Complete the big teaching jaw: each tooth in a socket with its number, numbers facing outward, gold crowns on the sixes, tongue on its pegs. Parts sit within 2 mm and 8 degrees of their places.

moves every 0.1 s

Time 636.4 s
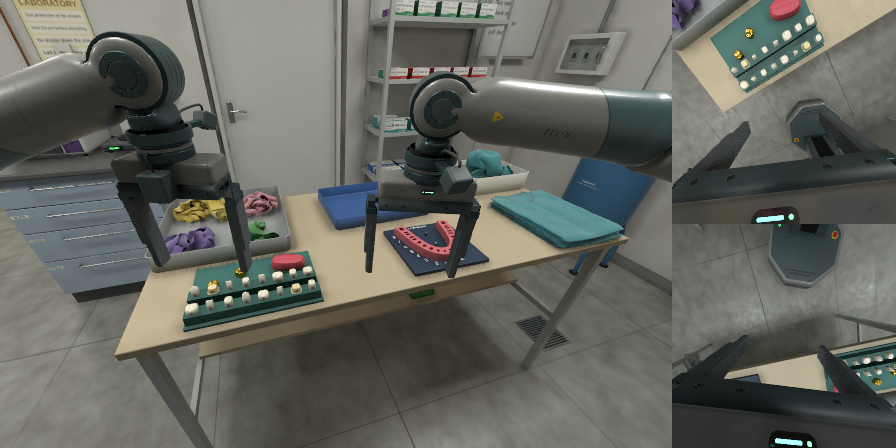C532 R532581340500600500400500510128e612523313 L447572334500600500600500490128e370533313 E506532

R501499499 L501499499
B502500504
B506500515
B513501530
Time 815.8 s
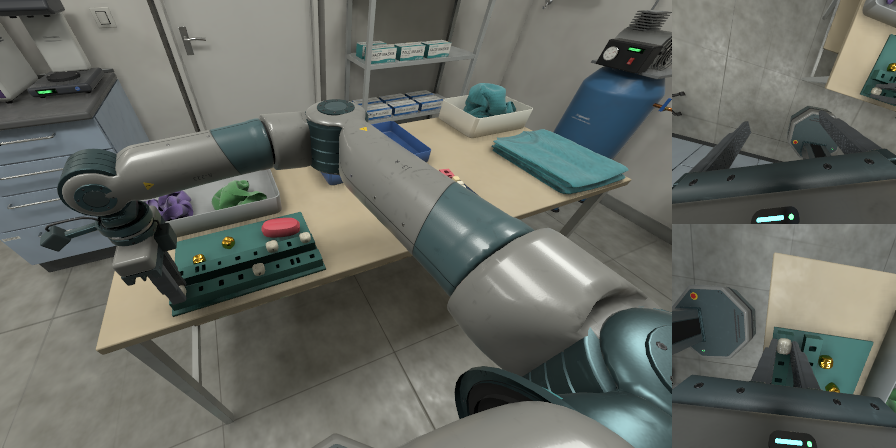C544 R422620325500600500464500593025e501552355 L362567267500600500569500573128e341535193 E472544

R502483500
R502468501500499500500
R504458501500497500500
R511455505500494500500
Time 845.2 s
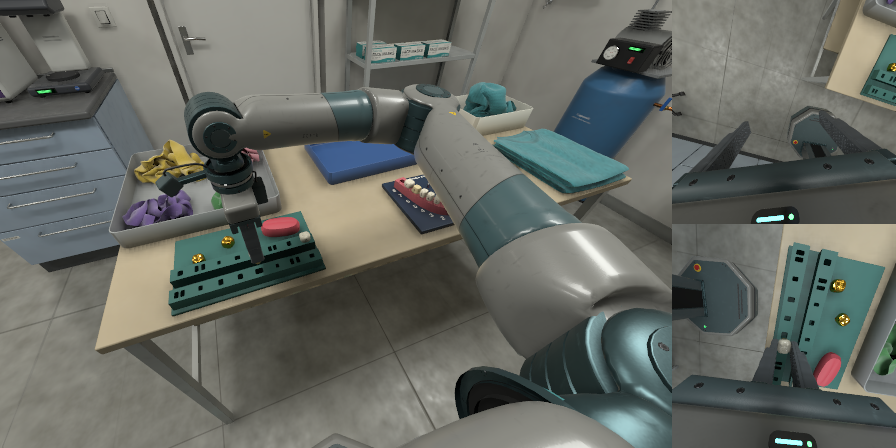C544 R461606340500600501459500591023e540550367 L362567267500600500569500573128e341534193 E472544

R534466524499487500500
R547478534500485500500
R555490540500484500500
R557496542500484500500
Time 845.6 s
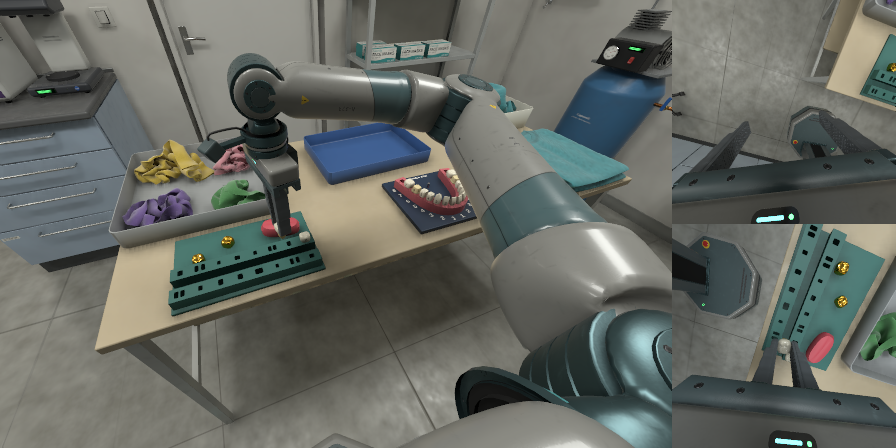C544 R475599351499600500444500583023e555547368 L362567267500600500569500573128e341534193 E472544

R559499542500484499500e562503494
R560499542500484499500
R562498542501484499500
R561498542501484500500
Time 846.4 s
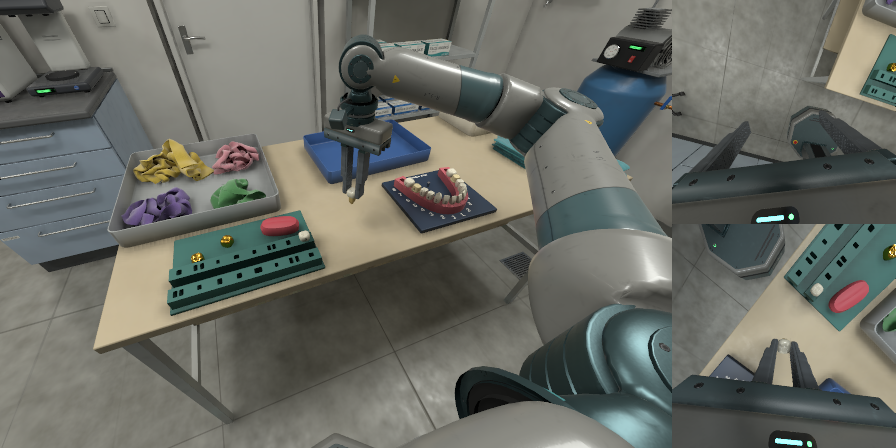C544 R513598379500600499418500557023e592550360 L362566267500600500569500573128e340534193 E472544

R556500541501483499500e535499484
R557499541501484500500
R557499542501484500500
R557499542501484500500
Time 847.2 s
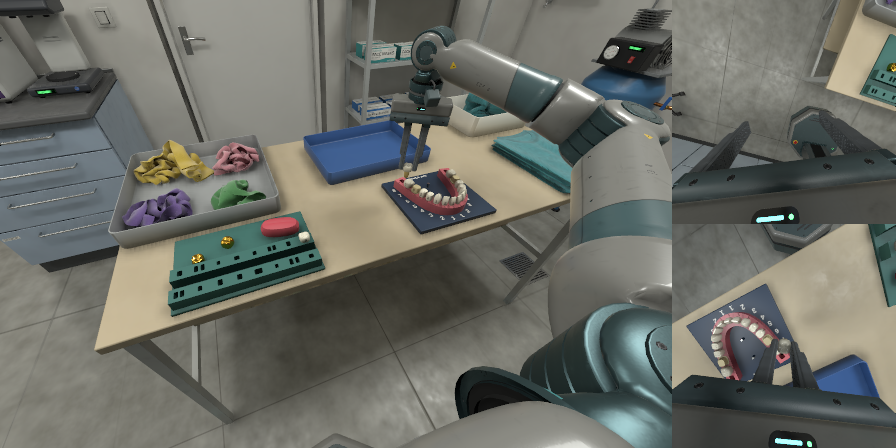C544 R550598407500600499402500522023e610551350 L362567267500600500569500573128e340534193 E472544

R557498542501484500500
R556499542501483500500
R557500542501483499500
R557501541502484499500
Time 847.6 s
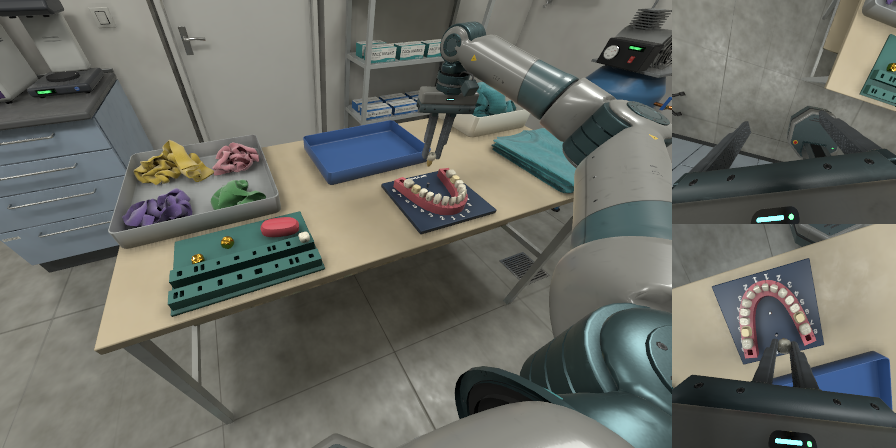C544 R567598419499600499400499505023e611551349 L362567267500600500569500573128e340534193 E472544

R555504539502485499500
R551507536502486499500
R540511527501488499500
R528514519501490499500
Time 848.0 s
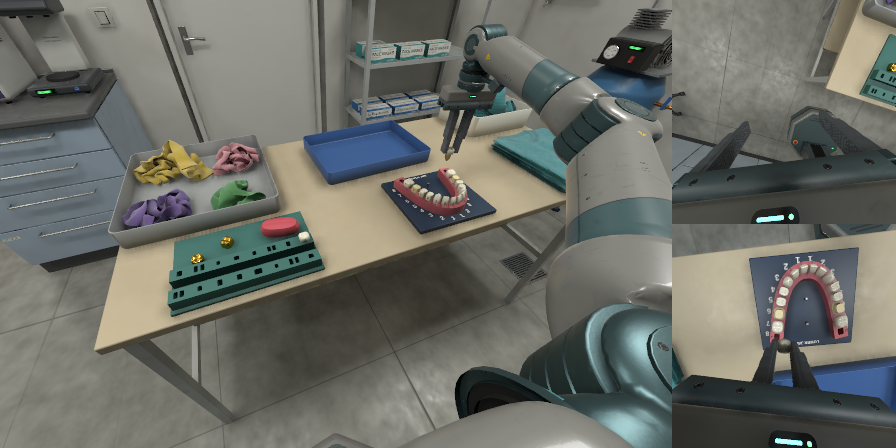C544 R585602432499600499401499488023e608551351 L362566267500600500569500573128e340534192 E472544

R515515510
R507514505
R502512501
R500510499
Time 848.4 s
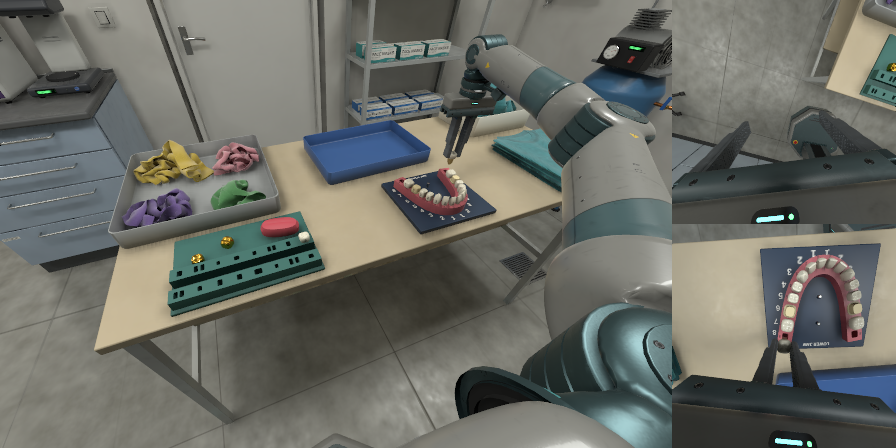C544 R588607434500600500401500484023e607552352 L362567267500600500569500573128e340534192 E472544

R499509498
R498507499
R498505499
R498504498
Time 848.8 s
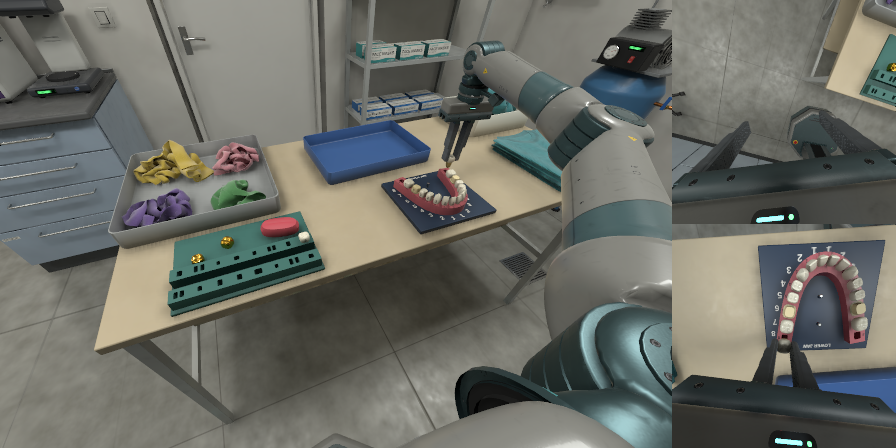C544 R588609434500600500401500484023e607553352 L362566267500600500569500573128e340534192 E472544

R499502498
hold
hold
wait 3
R499498498e499496501 Le500500503
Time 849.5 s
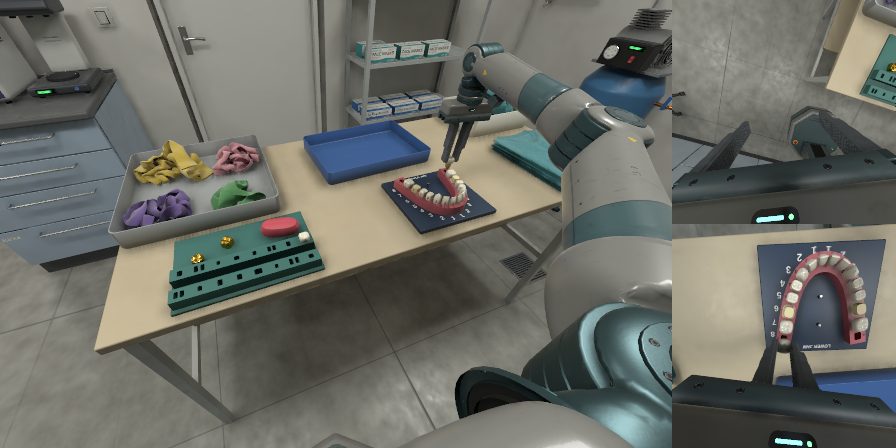C544 R588610434500600500401500484023e608554352 L362567267500600499569500573128e340534192 E472544

hold
R499498498
hold
hold
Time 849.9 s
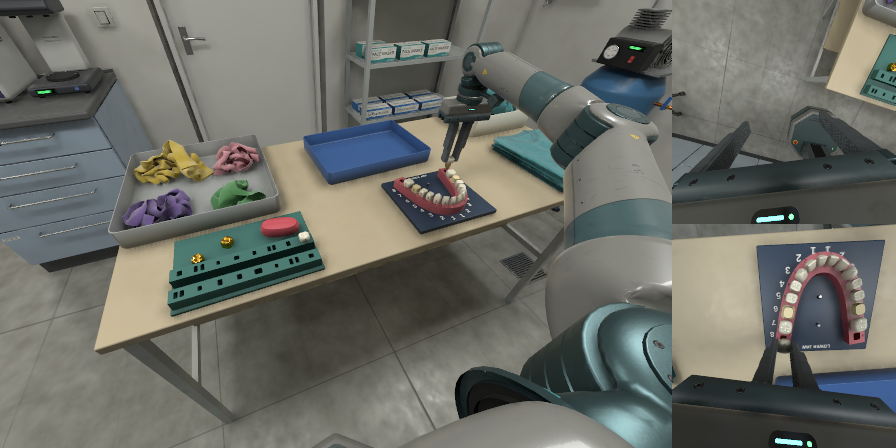C544 R587610434500600500401500484023e608553351 L362566267500600499569500573128e340534193 E472544

hold
R501500499
R501501498500499500500
R502503498
R501505498
R501506499
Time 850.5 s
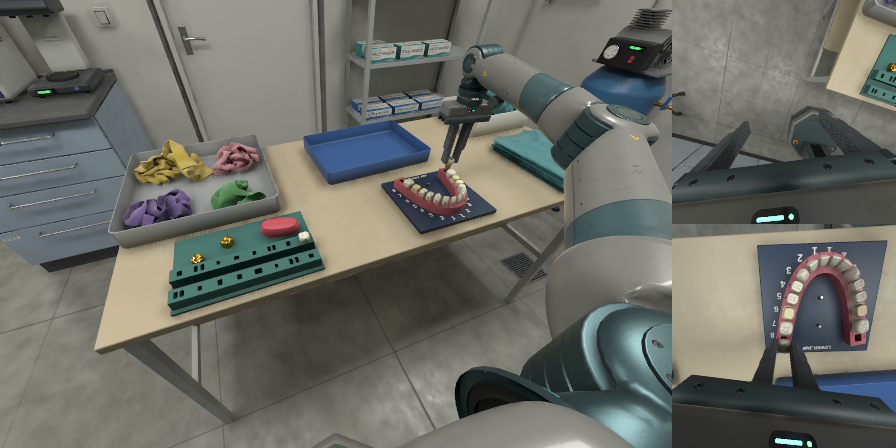C544 R588611434500600500401500483023e608553351 L362566267500600499569500573128e340534193 E472544

R500506499
R500506499
R500506499
R500507499
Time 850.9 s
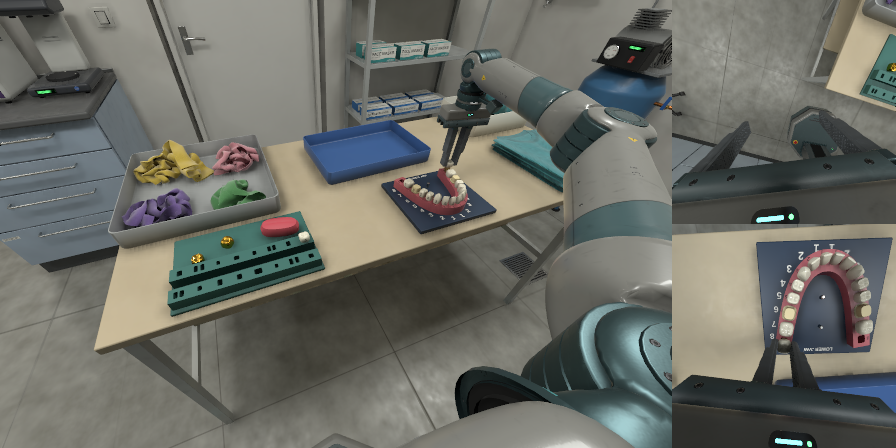C544 R588613434500600500401500483023e608554351 L362566267500600499569500573128e340534193 E472544

R500507499
R500507499
R500506499
R500507498
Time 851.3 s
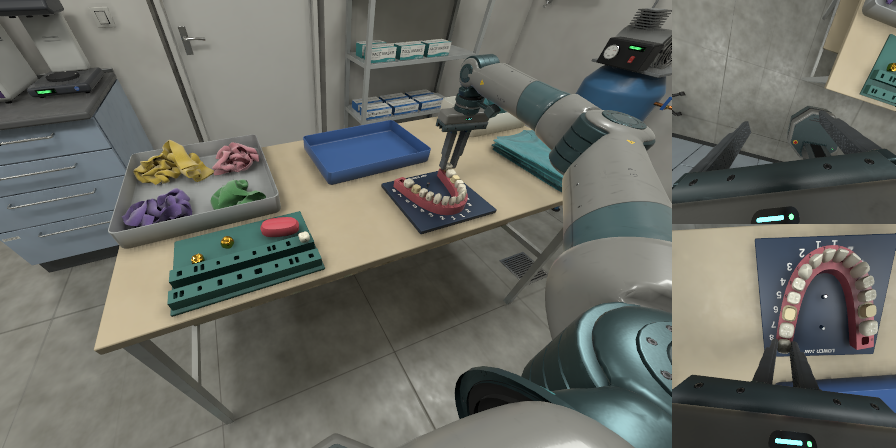C544 R588616434500600500401500483023e609555351 L362566267500600499569500573128e340534193 E472544

R500507499
R500507499
R500505499
hold
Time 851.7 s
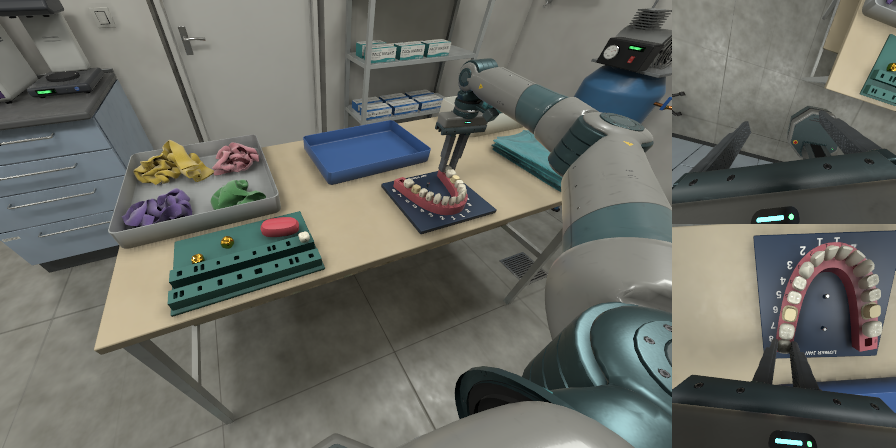C544 R588618434500600500401500483023e609556351 L362566267500600500569500573128e340534193 E472544

hold
hold
R500500499
hold
hold
hold
R500499499
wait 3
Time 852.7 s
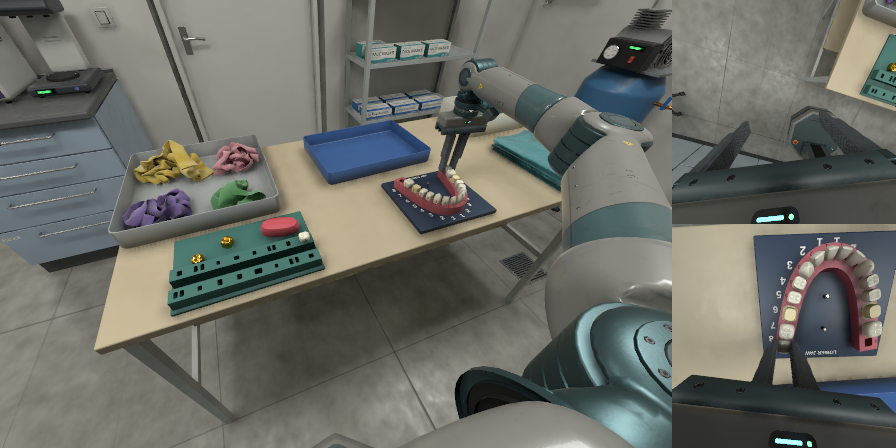C544 R588618434500600500401500483023e608556351 L362566267500600499569500573128e340534193 E472544

R500499499500500500514
R500499499500500500507
R500497499
R500492498
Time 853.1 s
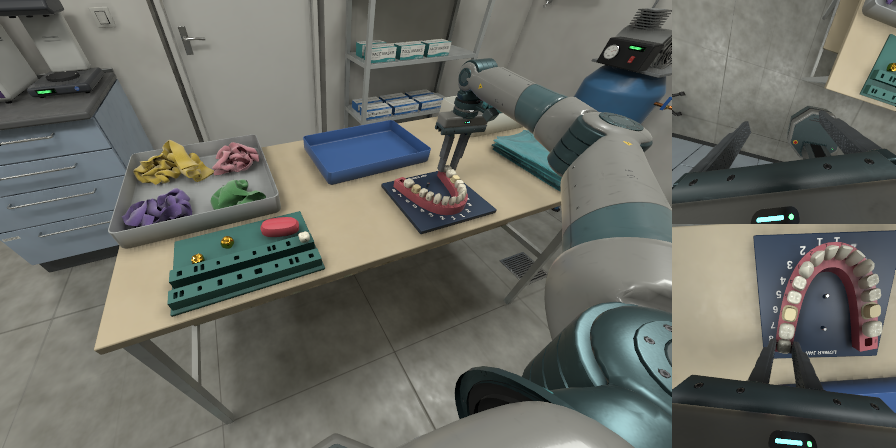C544 R588618434500600500401500483030e608556351 L362566267500600499569500573128e340534193 E472544

R500484498
R498475497501503500500
R493469494501507500500
R480470485500511500500
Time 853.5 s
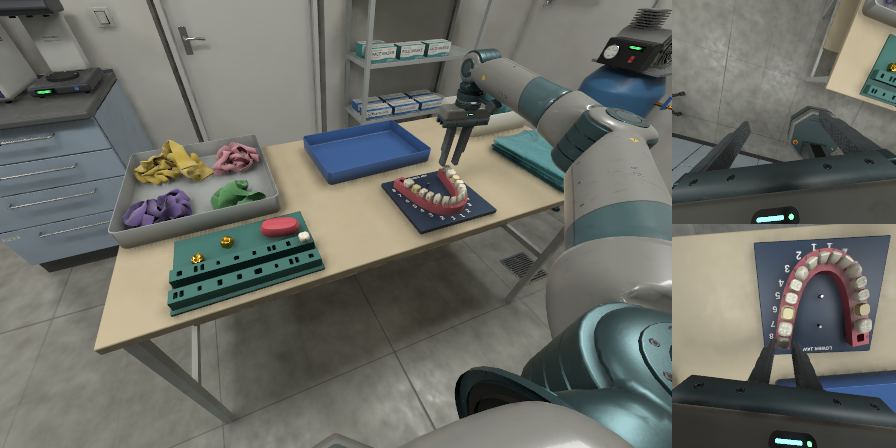C544 R587611433500600501401500486030e609554351 L362566267500600499569500573128e340534193 E472544

R466477475500514500503
R454485468500517500500
R447492463500519500500
R445496461499520501500
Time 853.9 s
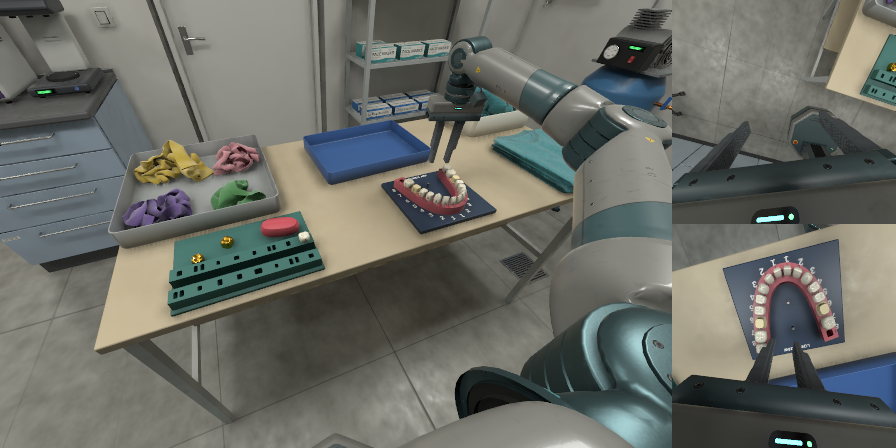C544 R576606426500600501400500501033e612553349 L362566267500600499569500573128e340534193 E472544

R443498460499521501500
R443499459499521501500
R442500459499521501500
R442500458499521501500e488500509
